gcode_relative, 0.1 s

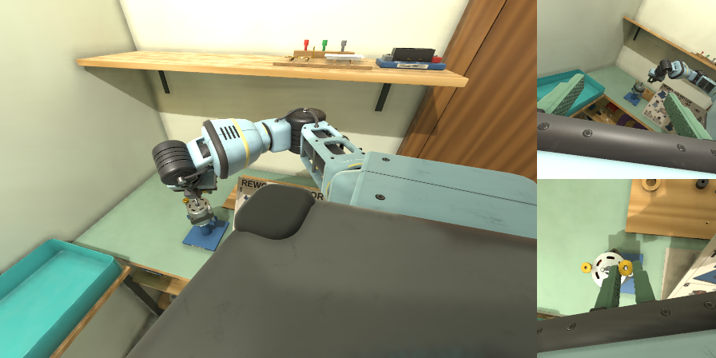R 466 -364 237, 28 -46 -84, -85 -53 0, 18. L 274 350 470, 62 -78 -7, -75 -62 21, 110. Base. Head -61 39. Camera 84 -74 633, 38 -68 -63, -87 -49 0

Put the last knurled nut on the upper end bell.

T1 G91 G1 X-0.4 Y0.7 Z-11.6 A0.0 B0.0 C0.0 S9.0
